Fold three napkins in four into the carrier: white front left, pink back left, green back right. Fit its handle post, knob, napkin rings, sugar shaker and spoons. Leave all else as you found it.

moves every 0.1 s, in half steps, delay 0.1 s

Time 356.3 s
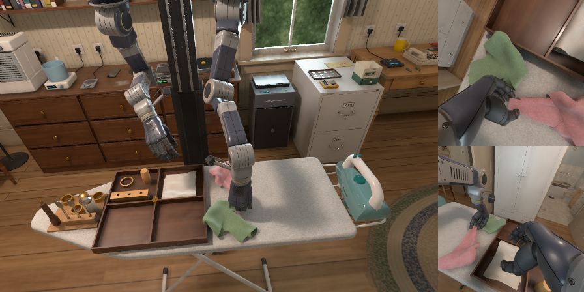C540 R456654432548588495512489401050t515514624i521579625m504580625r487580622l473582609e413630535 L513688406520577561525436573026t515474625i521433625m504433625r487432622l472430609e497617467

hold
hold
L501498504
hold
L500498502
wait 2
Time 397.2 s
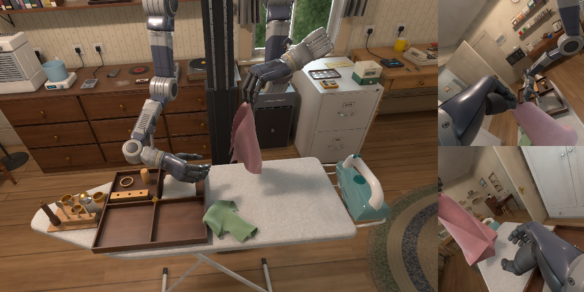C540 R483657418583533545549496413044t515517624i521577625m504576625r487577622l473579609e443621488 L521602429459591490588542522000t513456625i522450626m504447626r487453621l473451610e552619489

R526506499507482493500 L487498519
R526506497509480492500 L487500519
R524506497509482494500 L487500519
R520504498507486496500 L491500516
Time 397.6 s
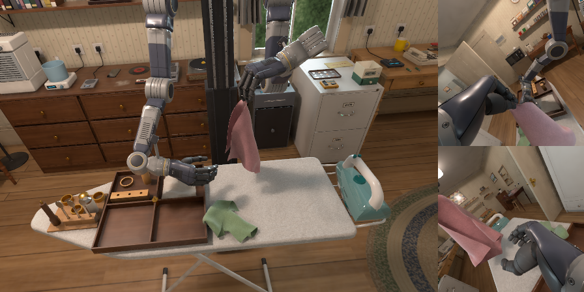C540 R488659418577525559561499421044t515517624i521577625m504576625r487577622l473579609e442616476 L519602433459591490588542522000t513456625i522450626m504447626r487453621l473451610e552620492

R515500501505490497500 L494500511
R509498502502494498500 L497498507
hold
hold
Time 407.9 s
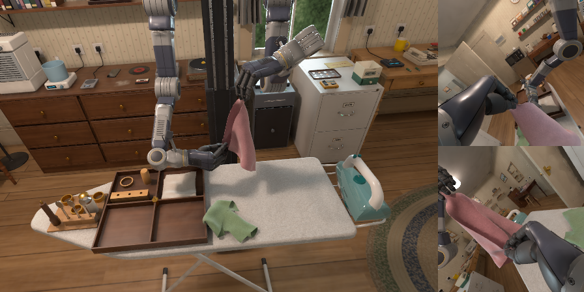C540 R501653434574507567567500426000t516541625i523548625m504547626r487547621l472549609e447622488 L517602435459590490588543522000t513456625i522450626m504447626r487453621l473451610e552621494

hold
hold
hold
R498494502499502504500 L505496503502496500500
R495488503495506507500 L511494504502492502500
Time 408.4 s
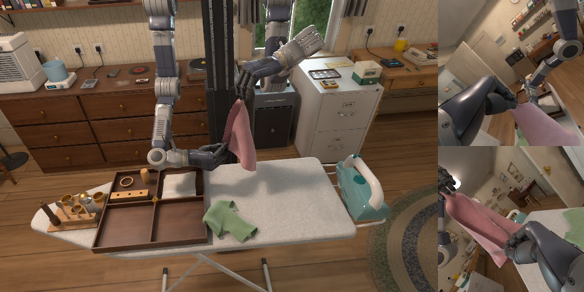C540 R501653434574507567567500426000t516541625i523548625m504547626r487547621l472549609e447622488 L517602435459591490588542523000t513456625i522450626m504447626r487453621l473451610e552621494

R491482504492508512500 L519492502505486503500
R489476504491510514500 L523490504507482505500
R489476504489510516500 L525490503507482507500
R489476504489510516500 L525492503507482507500
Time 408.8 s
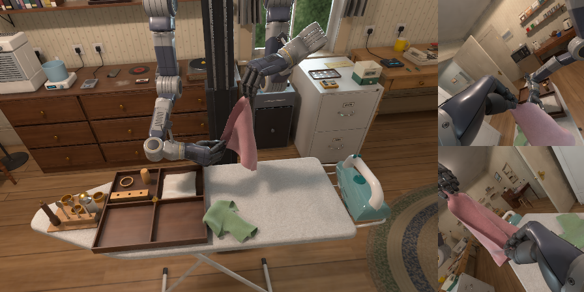C540 R499650434577519561562501422000t516541625i523548625m504547625r487547621l472549609e448623496 L521600435457590489583544534000t513456625i522450626m504447626r487453621l473451610e552621495

R491476504491510516500 L523494502507482505500
R490478502491510516500 L523498502509482504500
R491476504489510516500 L523500502509482504500
R491476504489510516500 L523500502507482505500
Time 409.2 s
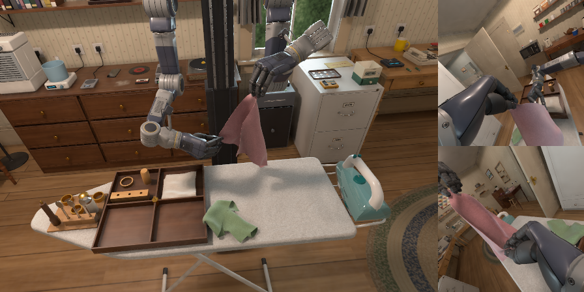C540 R497645434578533553556503417000t516541625i523548625m504547625r487547621l472549609e448625503 L527599435455589489576544548000t513456625i522450626m504447626r487453621l473451610e553622498

R491476504489510516500 L521498504507482505500
R491476504489510516500 L521500504507482505500
R491476504489510516500 L521500504507480505500
R492476502489510516500 L521500504507480507500
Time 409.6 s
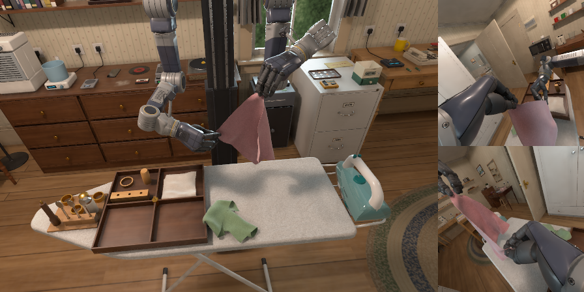C540 R494641434577548543548502413000t516541625i524549625m504547625r487547621l472549609e449625509 L531599435454588487566544561000t513456625i522450626m504447626r487453621l473451610e553623501

R492476502491510514500 L521502504507482507500
R495476503491510514500 L519502502507482505500
R495478503489510516500 L519506502509482504500
R495478503489510516500 L521508504509482504500
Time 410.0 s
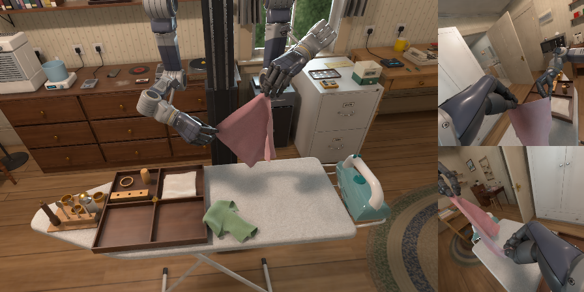C540 R493636433573560533541500409000t516541625i524549625m504547625r487547621l472549609e450625514 L536600435452586485555543572000t513456625i522450626m504447626r487453621l473451610e553624505

R495478503489510516500 L521510504507482505500
R496480503489510516500 L519512504507482505500
R496480503489510516500 L517512505507482505500
R496480503489510516500 L517512503507480505500
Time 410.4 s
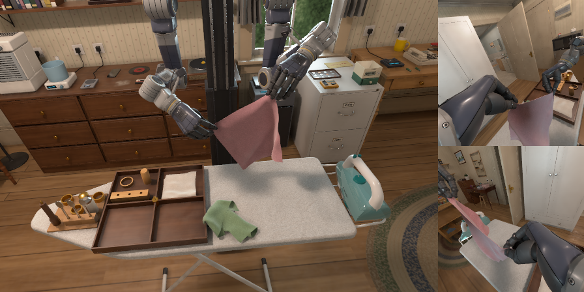C540 R491632433567571522534497406000t516541625i524549625m504546625r487547621l472549609e451624518 L540603435450585484542540581000t513456625i522450626m504447626r487453621l473451610e553624509

R497482505489510516500 L517514503507480505500
R497484505489510516500 L515516505507482505500
R498482502491510516500 L515518505507482507500
R498482502489510516500 L515520503507482507500
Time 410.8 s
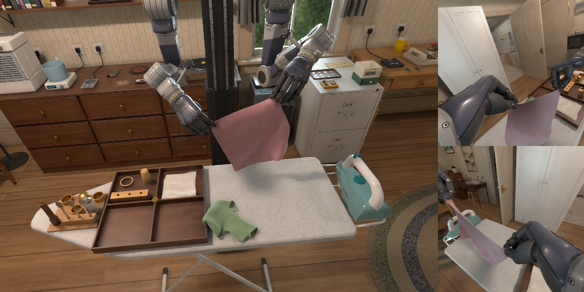C540 R490629433559580511527493404000t516541625i524549625m504546625r487547621l472549609e451624521 L543606436449584482528536589000t514456625i522450626m504447626r487453621l473451610e552625516

R500484502489510516500 L515520503507482505500
R500484502489510516500 L513520506509482504500
R502484502489510516500 L511520506509482504500
R502484502489510516500 L511522504507480505500
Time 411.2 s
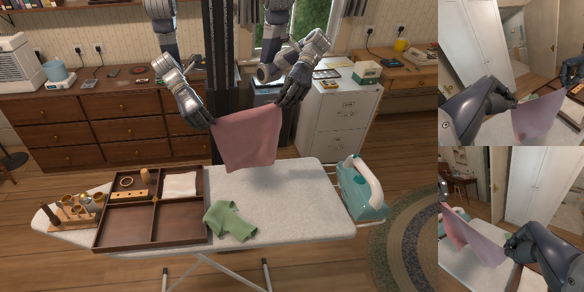C540 R490625432549587499520488403000t516541625i524549625m504546625r487547621l472549609e450624524 L547611436449583480514531594000t514456625i522450626m504448626r487453621l473451610e552625524

R503486504489510516500 L511522504507480505500
R503486504489510516500 L511524504507482505500
R503484504489512518500 L509524504507482505500
R504486501491510516500 L509526504507482505500
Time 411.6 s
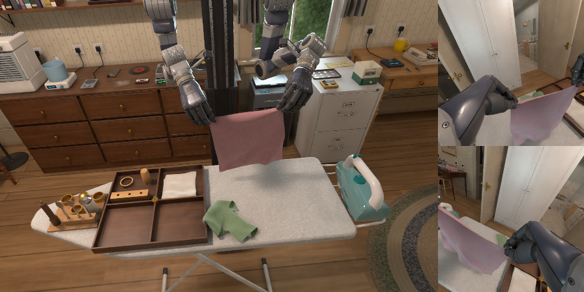C540 R491623432537592489515482403000t516542625i524550625m504546625r487547621l472549609e448623525 L549616436448582477499526596000t514456625i523450626m504448626r487453621l473451610e552624532

R504488501493508514500 L509520502505486503500
R503492504494506509500 L507514503505490503500
Ri496488495 L503506504502494502500
R496498503498502502500
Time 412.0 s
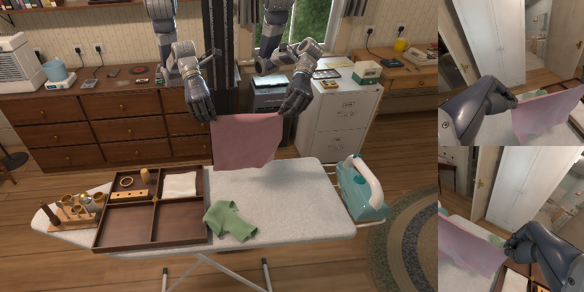C540 R492620432528594482511478403000t516542625i524550625m504546625r487547621l472549609e447623524 L550620436448582476489522597000t514456625i523450626m504448626r487453621l473451610e552622537

hold
hold
R498500502
hold
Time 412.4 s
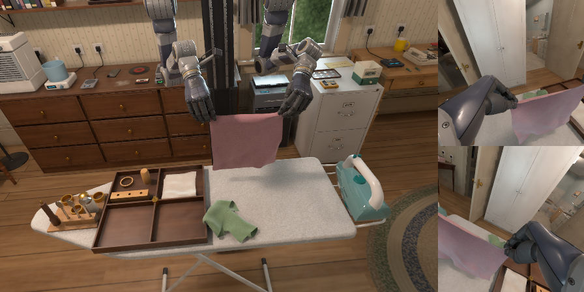C540 R492620432527594481510478403000t516542624i523550626m504546625r487547621l472549609e447623524 L550620436448582475489522597000t514456625i523450626m504448626r487453621l473451610e551622538

hold
hold
hold
hold
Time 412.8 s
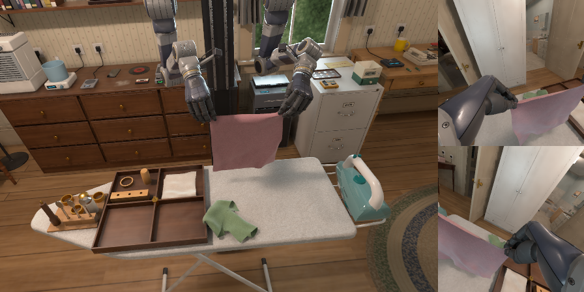C540 R492620432527594481510478403000t516542624i523550626m504546625r487547621l472549609e447623524 L550620436448582475489522597000t514456625i523450626m504448626r487453621l473451610e551622538

hold
hold
hold
hold
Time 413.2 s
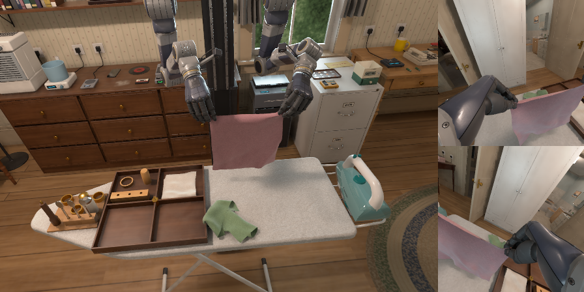C540 R492620432527594481510478403000t516542624i523550626m504546625r487547621l472549609e447623524 L550620436448582475489522597000t514456625i523450626m504448626r487453621l473451610e551622538

hold
hold
hold
hold
hold
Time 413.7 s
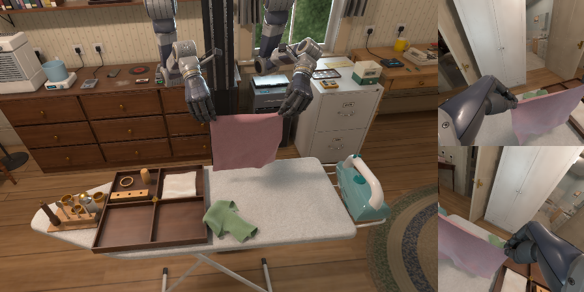C540 R492620432527594481510478403000t516542624i523550626m504546625r487547621l472549609e447623524 L550620436448582475489522597000t514456625i523450626m504448626r487453621l473451610e551622538

hold
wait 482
R503502505500498500500 L507500505
R510504508 L516502509500500498500
R519506513 L523504514499502496500
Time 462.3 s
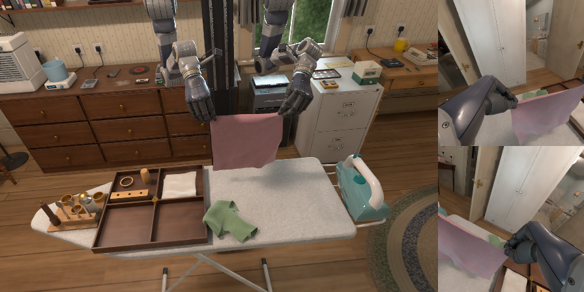C540 R492620432527594481511478403000t516542624i523550626m504546625r487547621l472549609e446623524 L550621437448582475489522597000t514456625i523450626m504448626r487453621l473451610e551622538

R524508516 L527506515499502496500
R526508517500498502500 L532506516501502496500
R526508517 L532506516499504496500
R525508515 L532506516499504496500
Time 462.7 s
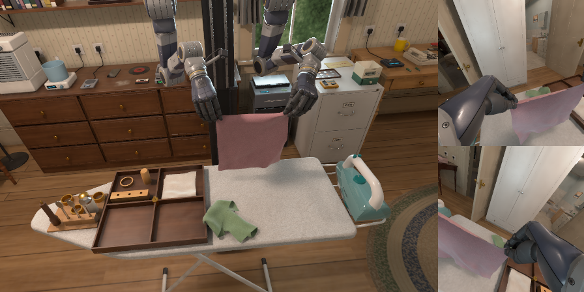C540 R497622435527594481512478403000t516542624i523550626m504546625r487547621l472549609e445623525 L556622439450583476491522597000t514456625i523450626m504448626r487453621l473451610e550622538

R527508515500498500500 L532506516499502494500
R528508517 L532506516499502494500
R526508517500498502500 L532506518499502496500
R526508517 L532504516499502496500
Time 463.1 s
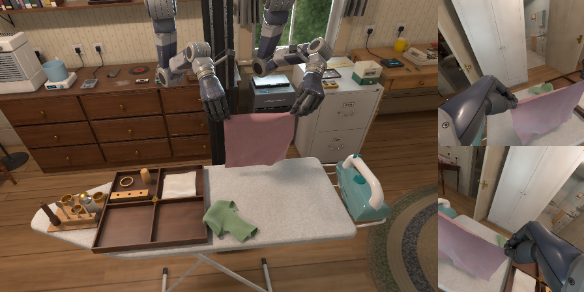C540 R504624438527594482513477403000t516542624i523550626m504546625r487547621l472549609e444623524 L562624442452585477493523597000t514456625i523450626m504448626r487453621l473451610e549622537

R525510515500498502500 L532506516499504494500
R525510515 L532506516
R526510517 L532506516499502496500
R526510517500498500500 L530506517499504494500
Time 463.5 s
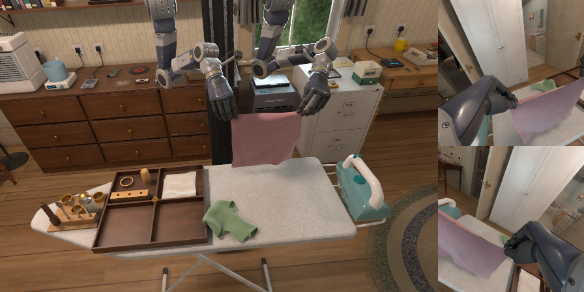C540 R510626441526595482514478404000t516542624i523550626m504546625r487547621l472549609e444624522 L569626445454586477496524597000t514456625i523450626m504448626r487453621l473451610e548623534

R525508515 L530506517
R525508515500498502500 L532504516501502496500
R525508515 L530504517501502494500
R519508513500498502500 L525504513499502494500
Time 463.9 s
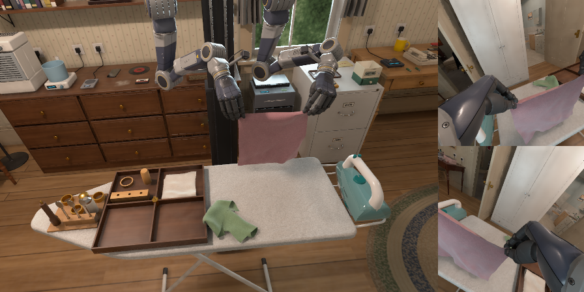C540 R517627444527595482515477404000t516542624i523550626m504546625r487547621l472549609e444624519 L575627449456587478499524597000t514456625i523449626m504448626r487453621l473451610e548624530

R512506510 L518502511
hold
hold
R496500503
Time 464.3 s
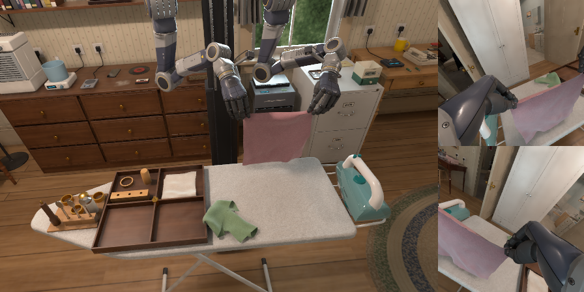C540 R521628446526595482516477404000t516542624i523550626m504546625r487547621l472549609e444624517 L579629450458588478500524597000t514456625i523449626m504448626r487453621l473451610e548624528

hold
hold
L503498504
hold
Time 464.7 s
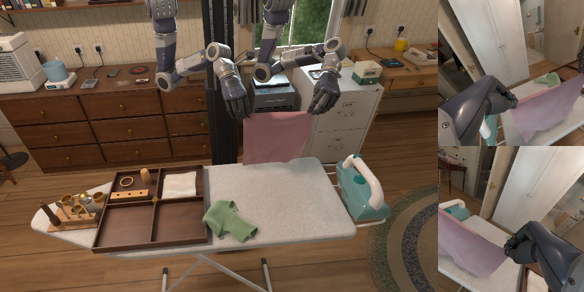C540 R521628446526595482516477404000t516542624i523550626m504546625r487547621l472549609e444624517 L579629450458588478500524597000t514456625i523449626m504448626r487453621l473451610e548624528

hold
R495502503 L500498502
R495508503 L500504502
R492516502 L500512502
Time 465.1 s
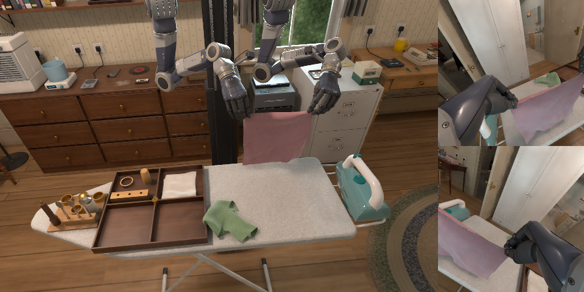C540 R521629446526595482516477404000t516542624i523550626m504546625r487547621l472549609e444624517 L579629450458588478500524597000t514456625i523449626m504448626r487453621l473451610e548624528

R493520495 L501516496
R494520489 L502516489
R495516476 L502514479
R498514468 L502512469
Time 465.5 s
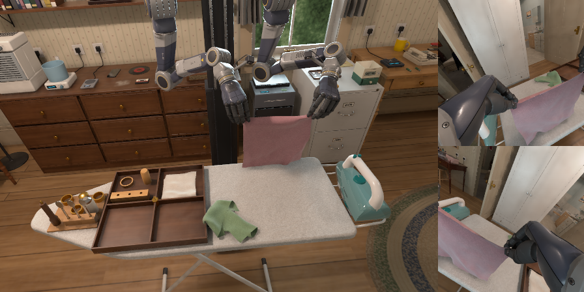C540 R521632444526595482516477404000t516542624i523550626m504546625r487547621l472549609e443624519 L579633449457588478500524597000t514456625i523449626m504448626r487453621l473451610e548624529

R499516464 L505510464
R499516464 L506512466
R498516468 L504514469
R495520474 L503514473
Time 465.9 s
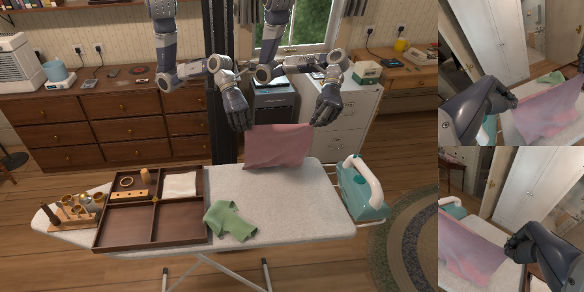C540 R522636436526595482516478404000t516542624i523550626m504546625r487547621l472549609e445625515 L580636441457588478500524597000t514456625i523449626m504448626r487453621l473451610e550624524

R495520476 L502516477
R495522476 L502518477
R495522474 L503518475
R495522474 L503518475
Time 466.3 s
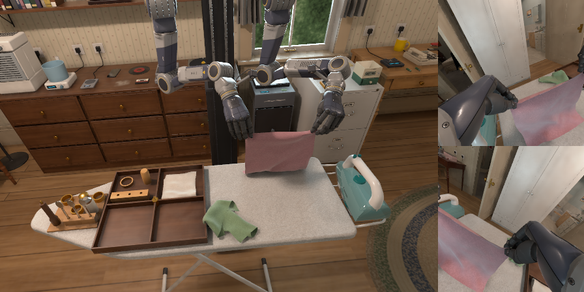C540 R522640431526595482516477404000t516542624i523550626m504546625r487547621l472549609e446625512 L580640435457588478500524597000t514456625i523449626m504448626r487453621l473451610e551625521

R495522474 L503518475
R497522474 L503518475
R495524476 L504518477
R495524476 L504518477
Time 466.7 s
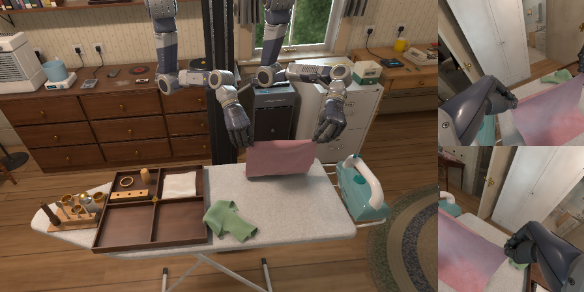C540 R522645425526595482516477404000t516542624i523550626m504546625r487547621l472549609e447625510 L581645429457588478500524597000t514456625i523449626m504448626r487453621l473451610e551625518

R495524476 L502518477
R495522476 L504518477
R495522474 L504520477
R495524474 L504520477
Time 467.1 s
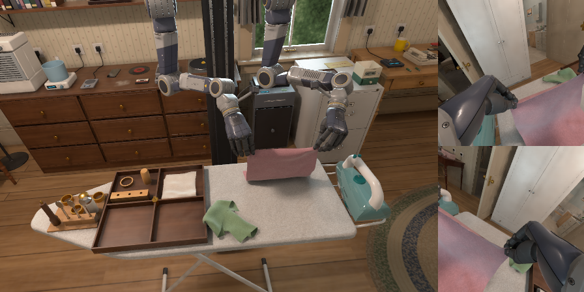C540 R523649420526595482516477404000t516542624i523550626m504546625r487547621l472549609e448625507 L581650424457588478500524597000t514456625i523449626m504448626r487453621l473451610e552625514

R495524476 L504518477
R495524476 L504518477
R495524476 L504518477
R495522476 L502518477
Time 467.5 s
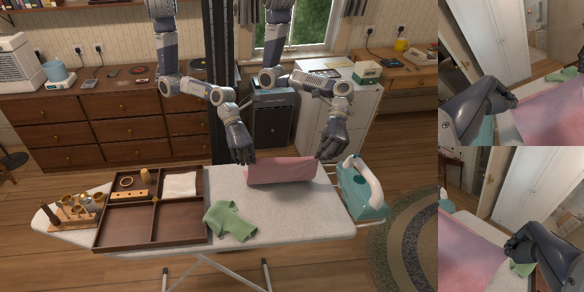C540 R523655414526595482516477404000t516542624i523550626m504546625r487547621l472549609e449625503 L581655419457588479500524597000t514456625i523449626m504448626r487453621l473451610e553624510

R493524477 L504520477
R493524477 L504518477
R495524476 L504518477
R495524476 L504518477
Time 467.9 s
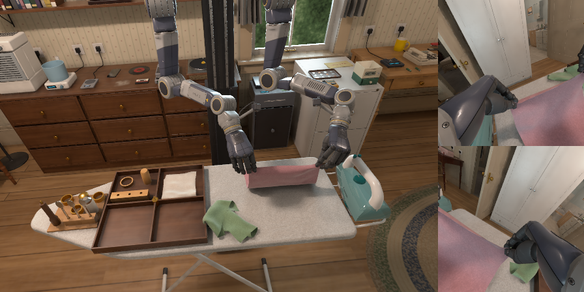C540 R523660409526595482516477404000t516542624i523550626m504546625r487547621l472549609e450624500 L582660413457588478500524597000t514456625i523449626m504448626r487453621l473451610e554624506

R495524476 L504520479
R493524477 L504520477
R493524477e499496474 L504520477
R496524478 L504518477e502492467
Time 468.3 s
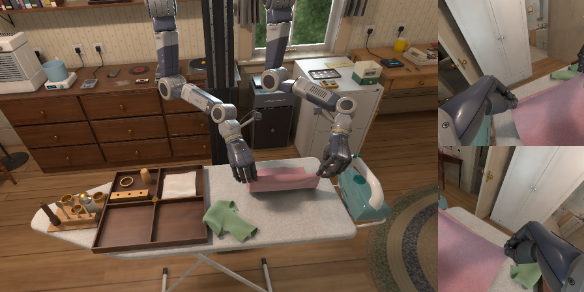C540 R524665404526595482517477404000t516542624i523550626m504546625r487547621l472549609e451623495 L582666408457588479500524597000t514456625i523449626m504448626r487453621l473451610e555623501

R495520483 L503514483
R494514489 L502508487
R493508495 L503502495
R494502499
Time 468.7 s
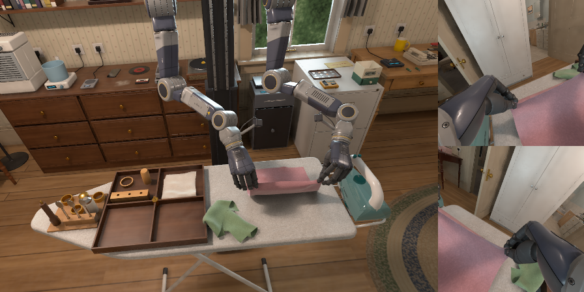C540 R524669400526595482516477404000t516542624i523550626m504546625r487547621l472549609e451623491 L582669405457588479500524597000t514456625i523449626m504448626r487453621l473451610e555622497

hold
L502496500
L502496500
hold
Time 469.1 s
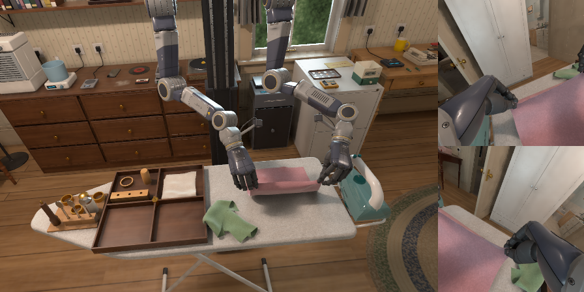C540 R524669400526595482516477404000t516542624i523550626m504546625r487547621l472549609e451622491 L582669404458588478500524597000t514456625i523449626m504448626r487453621l473451610e555622496

hold
hold
hold
hold
R494502501
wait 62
R493500507498502500500 L502494508498502498500
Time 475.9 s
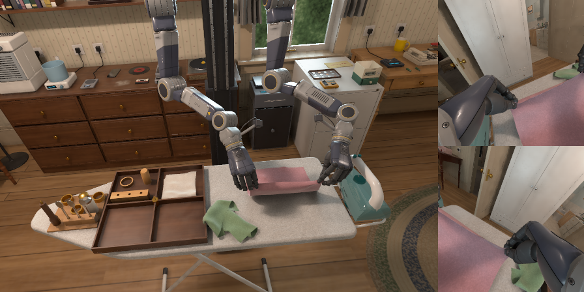C540 R524669400526595482516477404000t516542624i523550626m504546625r487547621l472549609e451622491 L582669404458588478500524597000t514456625i523449626m504448626r487453621l473451610e555622496

R493500516 L501494514496502499500
R493500524496500501500 L502494522492500500500
R491500528492500500500 L502492528490500500500
R492500532492502500500 L500494533490500500500
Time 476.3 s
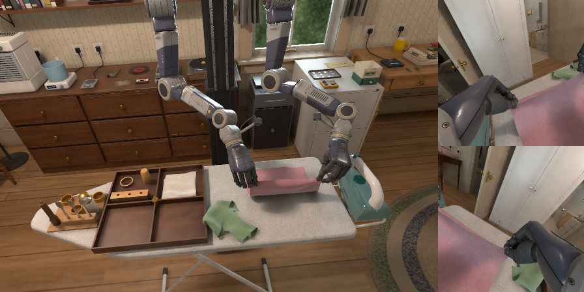C540 R524668403526594479516474405000t516542624i523550626m504546625r487547621l472549609e450623494 L582669408458587476501527596000t514456625i523450626m504448626r487453621l473451610e554622499

R492500532494502499500 L500494531491500498500
R492502530494500499500 L500496529491500498500
R492504530492500500500 L500496529490500500500
R492504530492502502500 L500498531490500500500
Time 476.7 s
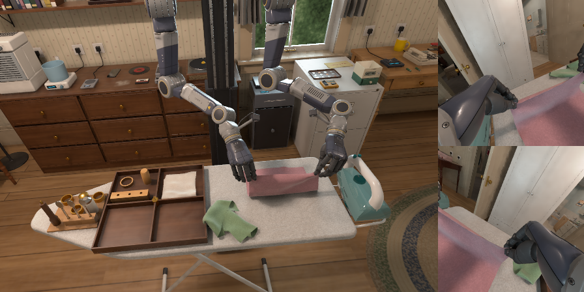C540 R524668410527592473516468407000t516542624i523550626m504546625r487547621l472549609e449624502 L582669414458586470501533594000t514456625i523450626m504448626r487453621l473451610e553624506

R492506532492502502500 L500500531489500498500
R492506530492500500500 L500502529489500498500
R492508530494500499500 L500502529492500500500
R492510530494502499500 L500504529492500500500
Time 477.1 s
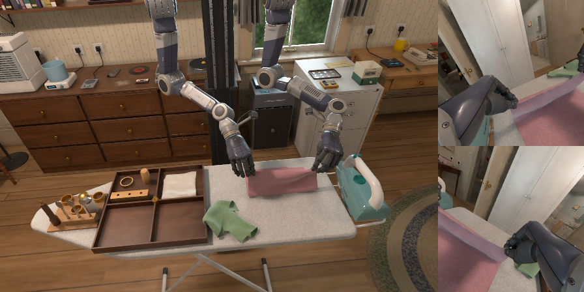C540 R523669416527590467516462409000t516542624i523550626m504546625r487547621l472549609e447625509 L581670420459584465501539592000t514456625i523450626m504448626r487453621l473451610e552625513

R492512530492502500500 L500504529490500500500
R491512528494500499500 L502506528490500500500
R491512528494500499500 L502506528492500500500
R491514528494502501500 L501508526494500499500
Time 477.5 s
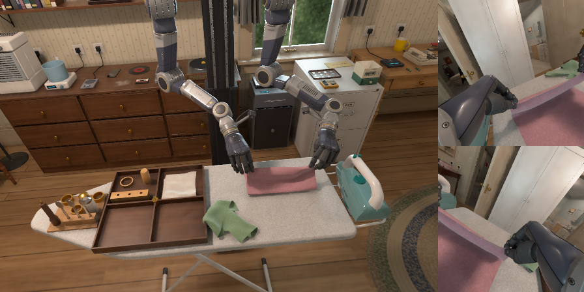C540 R523671422528588462516457411000t516542625i523550626m504546625r487547621l472549609e446625515 L581672426459582460501545589000t514457625i523450626m504448626r487453621l473451610e551625519

R492518530496502501500 L501510524494498499500
R491518526496502501500 L499512525494498499500
R491520526496502501500 L499514525493500497500
R491520524496502499500 L501514524494500499500
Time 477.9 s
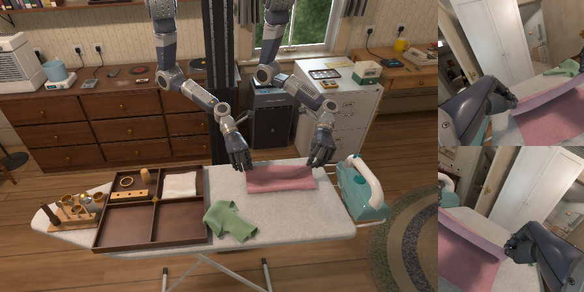C540 R522674427528587459515453413000t516542625i523550626m504546625r487547621l472549609e444624519 L580675431460581457501548588000t514457625i523450626m504448626r487453621l473451610e550625523

R491522524496500499500 L501514524494500499500
R493522524496500501500 L500516522494500499500
R492522522496502501500 L502518520
R492524520 L502518520496500499500
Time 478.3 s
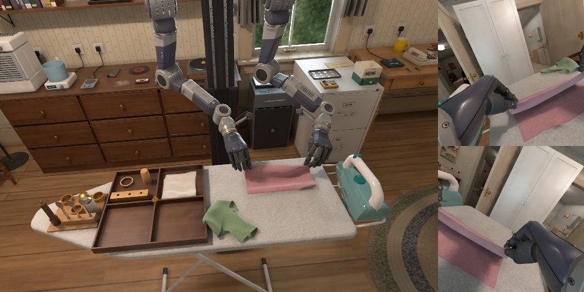C540 R522678432528585456516450415000t516542625i523550626m504546625r487547621l472549609e443624522 L580679436460579454502551586000t514457625i523450626m504448626r487453621l473451610e550624525

R492524520498502500500 L500516518494500499500
R492524520 L500518518
R492524520 L502518518
R491526518 L501518516
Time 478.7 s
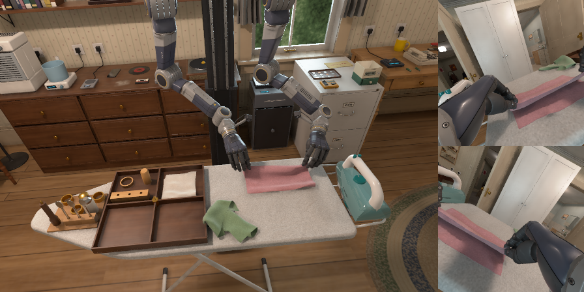C540 R522683436528584454515449415000t516542625i523550626m504546625r487547621l472549609e442624522 L580684439460578452502553585000t514457625i523450626m504448626r487453621l473451610e550624525

R491526518 L501518516
R493520514 L502514512
R492516510 L502508508
R491510506 L501502504
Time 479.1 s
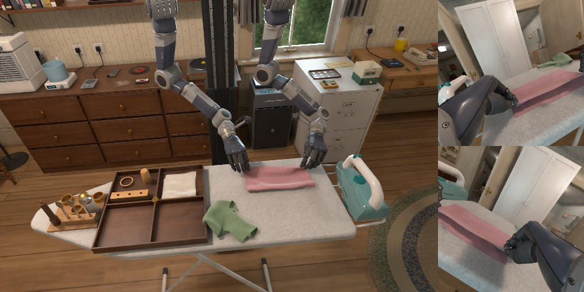C540 R521687439528584454515449416000t516542625i523550626m504546625r487547621l472549609e442624521 L580688442460578452502553585000t514457625i523450626m504448626r487453621l473451610e550624524

hold
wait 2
Rt501515494i497490496m501498499r500501501l500502500 Lt503481493i498509496m500505497r500498501l499499500
Rt500504497i498500499m500507500r500508501l499506500 Lt502494497i499497500m500498498r500491501l499495500
Rt499491499i499511500m500518502r500512500l499518501 Lt502510499i499489500m500490499r500487501l500488500
